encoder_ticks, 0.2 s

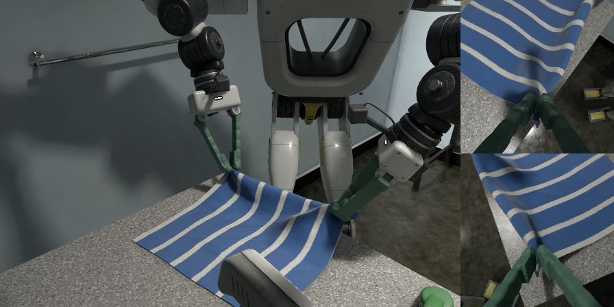R joints -40 129 43 134 -37 -26 127, 499 -259 972, 41 25 -87, 51 -86 -1, 2. L joints 120 2 -115 59 -45 35 -125, 644 -59 972, -12 -49 -86, -96 27 -2, 2. Torso joints 479. Camera 1212 -225 1365, -89 -4 -45, -5 100 0
1592,3513,2538,3567,1632,1757,3495,2,3411,2073,744,2723,1538,2450,621,2,479

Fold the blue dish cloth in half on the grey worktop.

1671,3572,2559,3615,1533,1792,3693,5,3458,2087,737,2739,1530,2501,578,0,479
